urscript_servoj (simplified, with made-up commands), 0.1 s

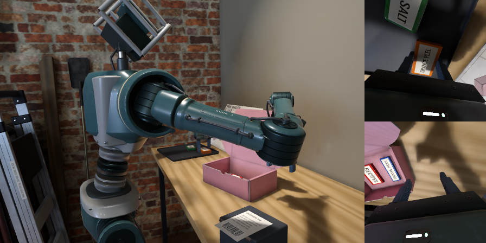R joints 63 53 -58 103 -103 103 -144, 456 -275 135, 0 0 -100, 15 -99 0, 72. L joints 74 40 -87 46 -94 77 -91, 582 407 17, 0 0 -100, 99 -11 0, 53. Torso joints 446. Base. Camera -169 -824 404, 44 89 -14, 89 -45 -4
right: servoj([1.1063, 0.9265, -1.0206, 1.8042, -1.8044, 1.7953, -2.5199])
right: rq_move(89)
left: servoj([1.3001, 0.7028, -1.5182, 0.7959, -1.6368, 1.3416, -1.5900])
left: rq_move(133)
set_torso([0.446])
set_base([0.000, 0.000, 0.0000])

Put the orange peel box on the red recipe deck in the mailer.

left: servoj([1.3279, 0.7282, -1.5164, 0.8424, -1.6386, 1.3729, -1.5694])
left: rq_move(155)
set_base([0.000, 0.000, -0.0002])
